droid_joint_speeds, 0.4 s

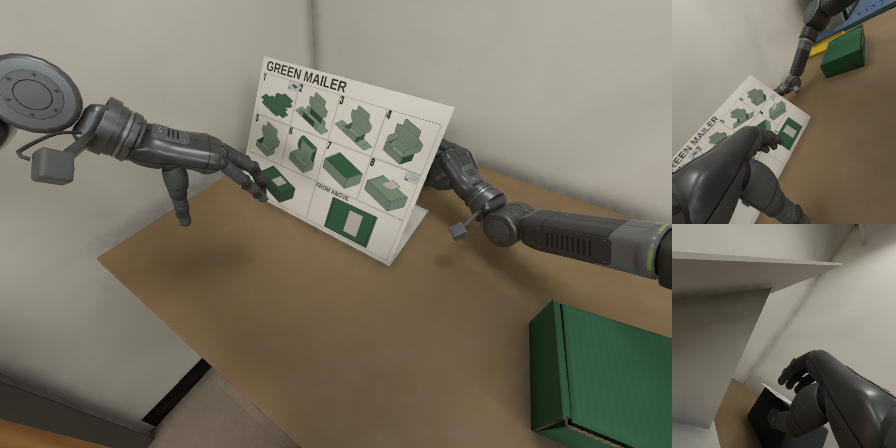R joints 95 43 -119 75 97 40 -1, 723 -195 861, 75 44 -49, 42 24 87, 36, tips 15 21 125, 21 71 126, 4 73 125, -12 72 122, -27 74 109. L joints 110 60 -88 105 117 -59 -28, 490 169 957, 5 -13 -99, -34 93 -14, 96, tips 15 12 123, 21 -105 124, 4 -106 126, -13 -107 122, -28 -104 102. Torso joints 181. Base. Head 0 37. Camera 164 0 1262, 69 0 -73, 0 -100 0

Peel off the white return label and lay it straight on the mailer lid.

[-0.01, -0.06, 0.01, -0.08, -0.01, -0.02, 0.04, 0.66, 0.000, -0.002, 0.003, 0.000, 0.003, 0.001, 0.000, -0.005, -0.001, 0.000, 0.000, 0.000, 0.000, 0.000, 0.000, 0.00, 0.00, 0.00, 0.00, 0.00, 0.00, 0.00, 0.00, 0.000, 0.000, 0.000, 0.000, 0.000, 0.000, 0.000, 0.000, 0.000, 0.000, 0.000, 0.000, 0.000, 0.000, 0.000, 0.000, 0.000, 0.000, 0.000, 0.00, 0.00]
